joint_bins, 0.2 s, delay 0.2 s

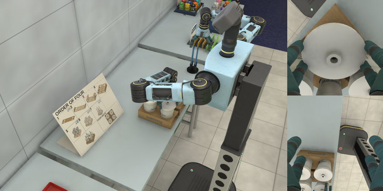R joints 98 103 -88 130 -85 98 17, 316 -399 336, 0 0 -100, -98 -19 0, 104, tips 18 -60 131, 19 60 131, -19 60 131, -19 -60 131. L joints 79 22 -107 114 -109 75 146, 325 17 149, 0 0 -100, 64 77 0, 87, tips 19 50 131, 19 -54 131, -19 -54 131, -19 50 131. Torso joints 847. Base. Camera -219 1170 1325, 39 -64 -66, -85 -53 0

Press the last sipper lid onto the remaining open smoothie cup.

128 129 128 129 128 128 128 238 128 128 128 128 128 128 128 128 128 128 128 128 130 130 130 132 130 130 129 165 128 128 128 128 128 128 128 128 128 128 128 128 128 128 128 128
